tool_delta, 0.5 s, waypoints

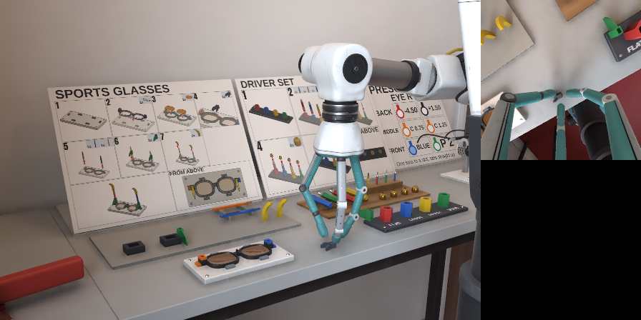R 167 342 831, 0 100 0, 85 0 -52, 22, tips 0 -17 200, 15 9 200, -15 9 200. Camera 369, 0 24 97, 100 0 0

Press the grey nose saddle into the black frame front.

R500500516500500500489t500505500i496497500m505497500
